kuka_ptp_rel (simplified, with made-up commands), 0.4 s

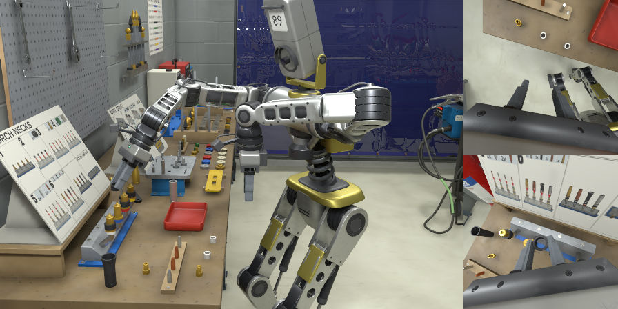R joints 99 11 -104 65 -106 62 59, 651 -38 169, 56 3 -82, 5 -100 0, 28. L joints 127 54 -121 119 -72 80 30, 375 223 183, 0 0 -100, -46 -89 0, 47. Torso joints 377. Base. Camera 940 1171 618, -46 -84 -29, -88 47 1

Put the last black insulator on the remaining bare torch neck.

R: PTP_REL {A1 -2.39, A2 -7.11, A3 0.26, A4 -8.82, A5 -0.04, A6 -0.71, A7 -1.17}
R: GRIP(19.5)
L: PTP_REL {A1 0.00, A2 -0.05, A3 0.01, A4 0.00, A5 0.01, A6 0.00, A7 0.04}
